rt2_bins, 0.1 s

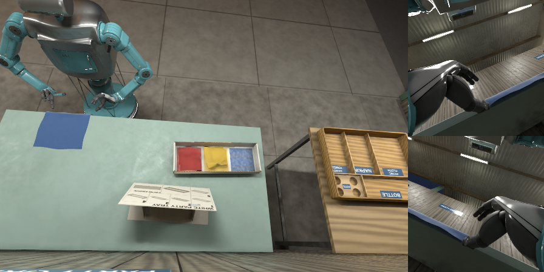R 365 -166 789, 89 45 8, -9 0 100, 60, tips 15 10 125, 21 85 126, 4 84 125. L 364 105 789, 88 -46 8, 9 0 -100, 60, tips 15 -9 125, 21 -84 126, 4 -84 125. Base. Camera 1133 638 2076, -42 11 -90, 0 99 13

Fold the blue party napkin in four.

0 130 128 128 128 127 128 97 128 128 128 128 128 128 128 128 128 130 127 128 128 128 128 96 128 128 128 128 128 128 128 128 128 128 128 128
